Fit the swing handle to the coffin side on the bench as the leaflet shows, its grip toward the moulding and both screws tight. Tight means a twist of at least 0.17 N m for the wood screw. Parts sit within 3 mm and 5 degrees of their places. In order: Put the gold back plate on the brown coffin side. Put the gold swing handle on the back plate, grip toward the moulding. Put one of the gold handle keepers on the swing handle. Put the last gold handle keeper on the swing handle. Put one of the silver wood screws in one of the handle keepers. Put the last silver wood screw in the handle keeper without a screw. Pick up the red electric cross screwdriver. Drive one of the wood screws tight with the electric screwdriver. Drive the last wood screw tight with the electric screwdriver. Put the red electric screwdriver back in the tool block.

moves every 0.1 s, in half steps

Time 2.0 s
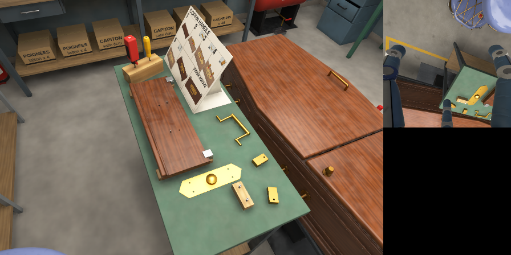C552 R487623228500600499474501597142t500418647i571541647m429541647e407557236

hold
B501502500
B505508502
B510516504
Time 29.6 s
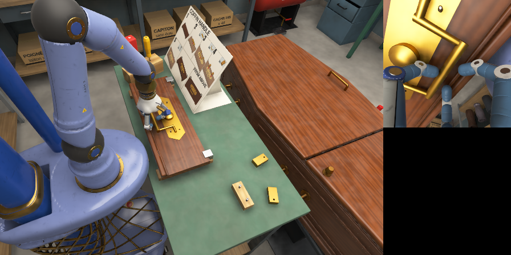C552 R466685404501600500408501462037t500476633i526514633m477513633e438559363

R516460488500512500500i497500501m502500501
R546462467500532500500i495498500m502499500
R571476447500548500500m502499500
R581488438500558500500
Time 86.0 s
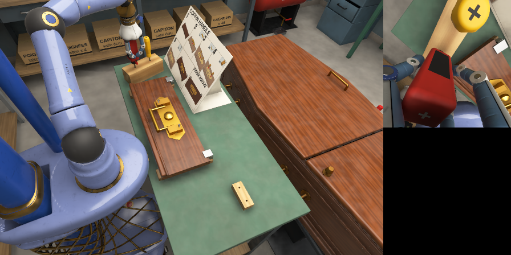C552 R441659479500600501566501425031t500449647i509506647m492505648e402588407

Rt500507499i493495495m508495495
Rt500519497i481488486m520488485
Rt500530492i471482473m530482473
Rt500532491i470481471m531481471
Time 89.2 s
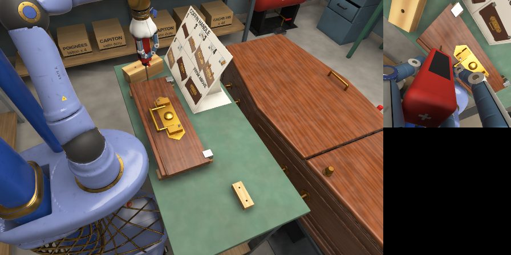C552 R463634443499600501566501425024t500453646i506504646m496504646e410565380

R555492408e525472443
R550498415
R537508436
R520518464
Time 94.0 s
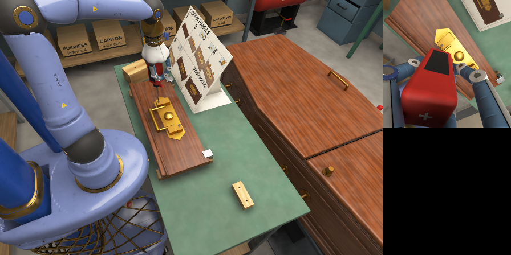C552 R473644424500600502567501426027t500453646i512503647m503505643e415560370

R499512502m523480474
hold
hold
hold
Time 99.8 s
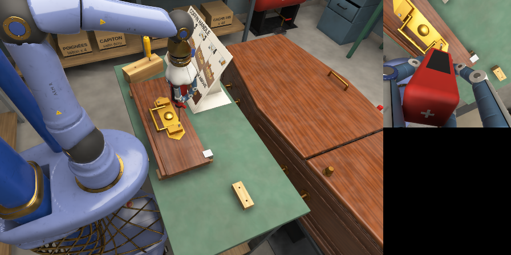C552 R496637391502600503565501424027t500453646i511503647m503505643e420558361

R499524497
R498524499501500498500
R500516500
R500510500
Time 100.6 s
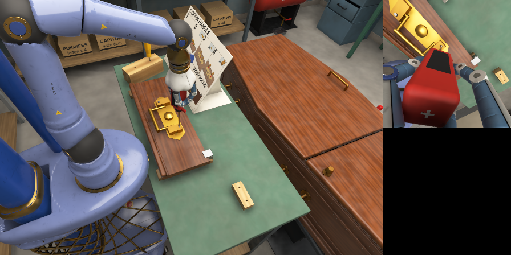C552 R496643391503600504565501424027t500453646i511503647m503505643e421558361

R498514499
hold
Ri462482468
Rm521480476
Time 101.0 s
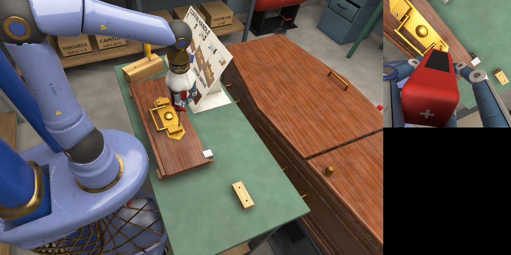C552 R496643391503600505566501425028t500453646i512503647m504505642e421558361

hold
hold
hold
hold
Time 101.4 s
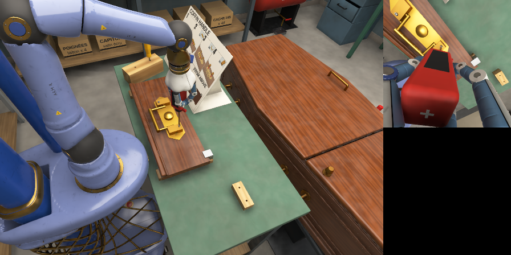C552 R496643391503600505567502426029t500453646i513503647m505505642e421558361

hold
hold
hold
hold
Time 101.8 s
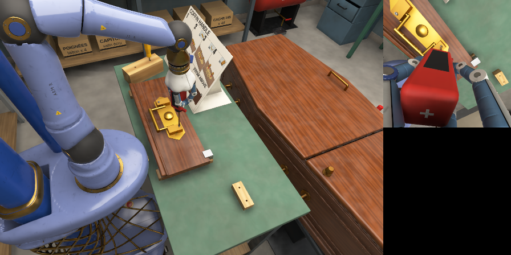C552 R496643391503600505567501426029t500453646i513503648m505505642e421558361

hold
hold
hold
hold
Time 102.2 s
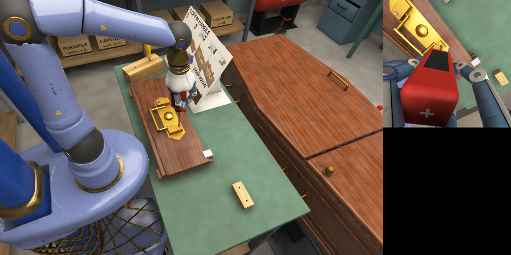C552 R496643391503600504567501426029t500453646i513503648m505505642e421558361

hold
hold
hold
hold
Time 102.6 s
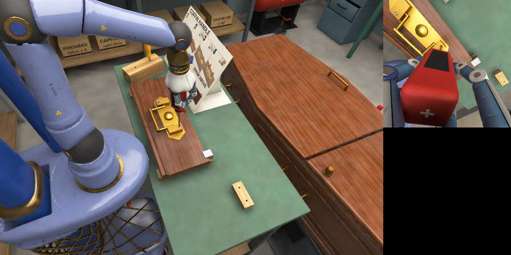C552 R496644391503600504567501426029t500453646i513503648m505505642e421558361

hold
hold
hold
hold
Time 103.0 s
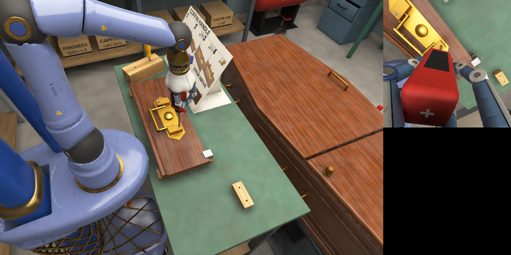C552 R496644391503600504567501426029t500453646i513503648m505505642e421558361

hold
hold
R499506502
hold
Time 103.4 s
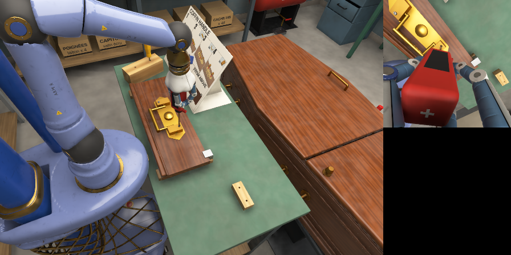C552 R496644391503600504567501426029t500453646i513503648m505505642e421558361

hold
R499508502
hold
hold
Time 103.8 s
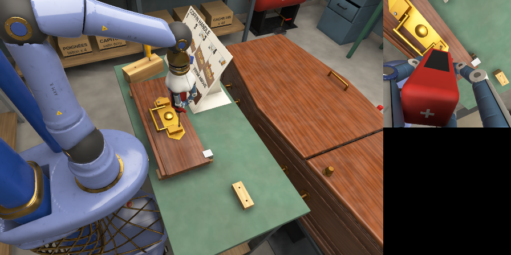C552 R496644391503600504567501426029t500453646i513503648m505505642e421558360

hold
R498508499
hold
R499510502
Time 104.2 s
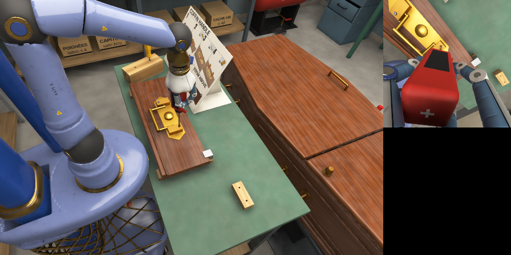C552 R496644391503600504567501426029t500453646i513503648m505505642e421558361

hold
hold
hold
R498510499
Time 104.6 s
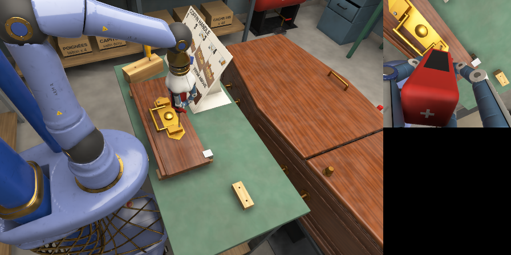C552 R496644391503600504567501426029t500453646i513503648m505505642e422558360

hold
hold
R499510502
hold
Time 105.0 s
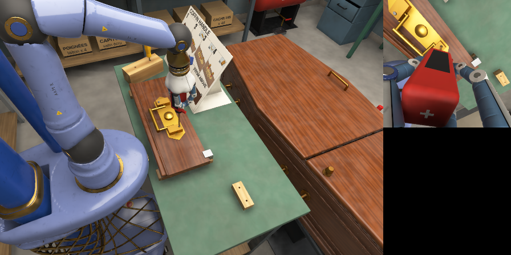C552 R496645391503600504566501425028t500453646i512503647m505505642e421558361

hold
R498510499
hold
hold
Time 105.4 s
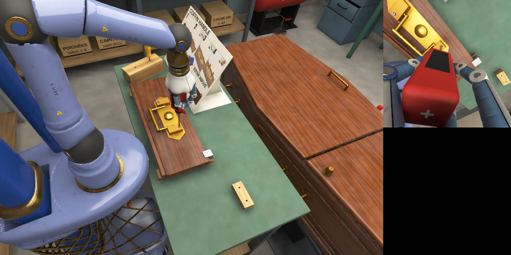C552 R496645391503600504566501425028t500453646i512503648m505505642e421558361

R500508500
R500508500
hold
R499510502i459483467
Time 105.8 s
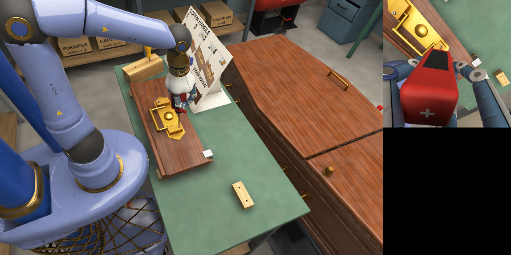C552 R496645391503600504567501426031t500453646i514502648m507505641e422558360

hold
hold
hold
R500512500
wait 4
R500514500
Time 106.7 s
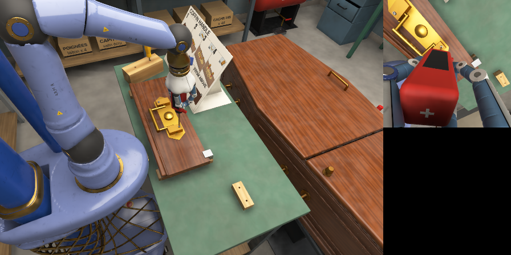C552 R496645391503600504567501426030t500453646i514502648m507505641e422558360

hold
hold
R498508499
R498502499498504499500e501500496
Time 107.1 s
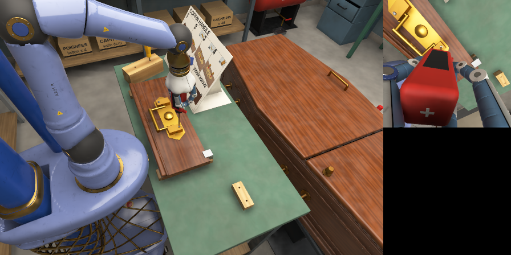C552 R496645391503600504567501426030t500453646i514502648m507505641e422558360

R500500500498496499500e505498491
R502500501498486499500e509498492
R501500503500482500500
R501496503500482500500
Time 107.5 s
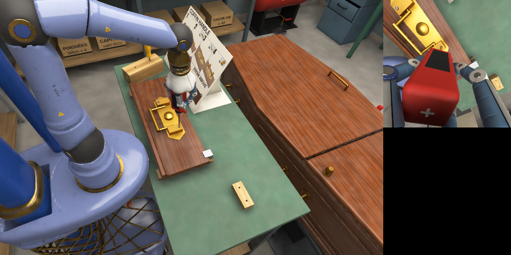C552 R496645392502600504575501434029t500453646i512503648m505506642e423557359

R502494501500486500500
R502490501500490500500i462481468
R500482500
R500478500
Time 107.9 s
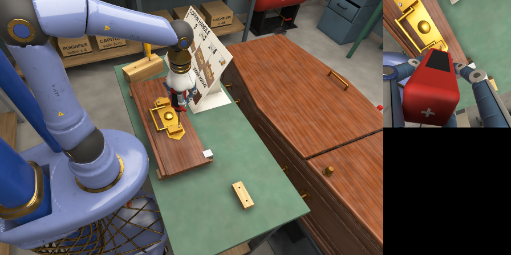C552 R496643392502600504579501438028t500453646i512503648m505505642e423557359

R500484500
hold
R500498500
hold
R496498505
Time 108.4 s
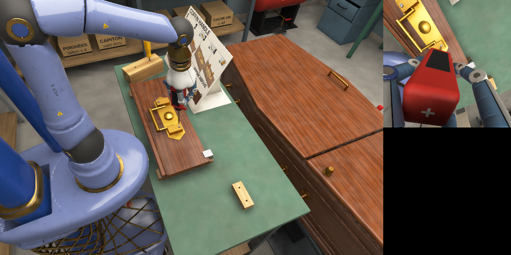C552 R496641392502600504579501438028t500453646i512503648m505505642e422558359

R484496524500502500500i463480468
R467494550500504500500
R449492574500506500500e480504510
R440492590502510501500e482504509
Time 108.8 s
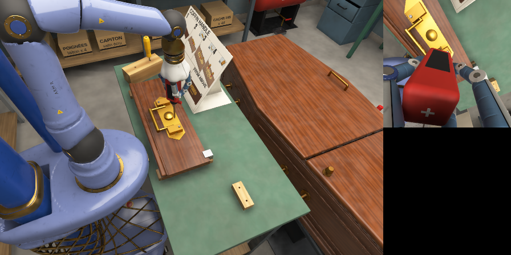C552 R490641401503600503577500436028t500453646i512503648m505505642e419558361

R436492595502512501500e486504512
R435492597502514501500e488504519
R435492597502516501500e487506527
R435492597502516501500e480512538
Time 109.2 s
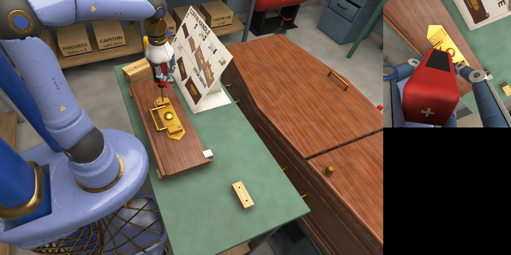C552 R477639421503600503570500429028t500453646i512503648m505505642e416559365

R435492597502516501500
R435490599504516501500
R435490597504516501500i463479468
R436490595502516501500
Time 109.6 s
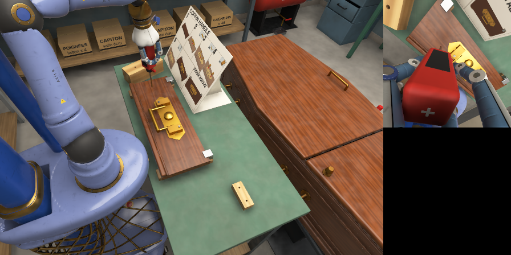C552 R463638441504600503562500421028t500453646i512503648m505505642e408564377

R435490597502516501500
R435488597504516499500
R436490595504514499500
R437494593502514501500
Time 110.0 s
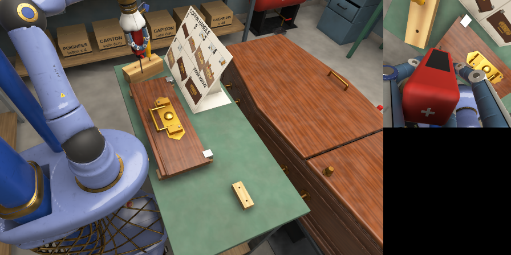C552 R450636461505600503553500415028t500453646i512502648m505505642e402573390

R440500590502512501500
R449506580504508501500i464479467
R466514552504504501500e493534536
R486518525
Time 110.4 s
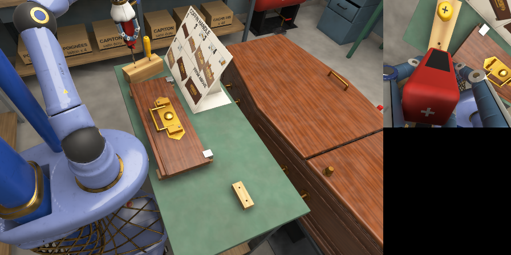C552 R439638477505600503547500412028t500453646i512502648m505505642e401582401

R498512508
hold
R501498498
hold
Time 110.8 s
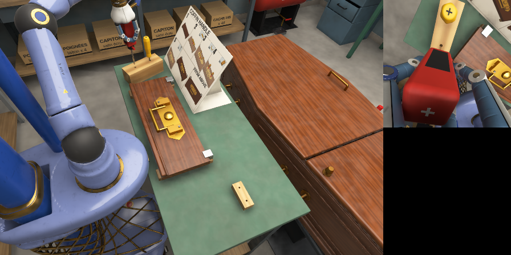C552 R439640478505600503547501412028t500453646i512502648m505505642e400583402

R500498500i464478467
R502506501
R502516501
R500520500
